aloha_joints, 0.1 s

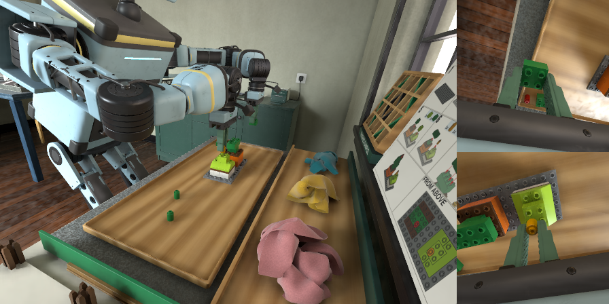R joints 101 14 -76 98 74 -101 79, 466 -12 105, 0 0 -100, 1 -100 0, 14. L joints 123 57 -98 110 90 -85 56, 482 287 132, 0 0 -100, 4 -100 0, 31. Torso joints 387. Base. Camera 721 -639 373, -32 86 -39, 93 37 7
[2.145, 0.991, -1.715, 1.927, 1.579, -1.482, 0.973, 0.28, 1.763, 0.248, -1.333, 1.702, 1.296, -1.760, 1.386, 0.13, 0.387, 0.000, 0.000, 0.000]

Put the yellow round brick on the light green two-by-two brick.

[2.145, 0.991, -1.714, 1.927, 1.579, -1.482, 0.973, 0.01, 1.761, 0.245, -1.335, 1.700, 1.294, -1.758, 1.386, 0.00, 0.387, 0.000, 0.000, 0.000]
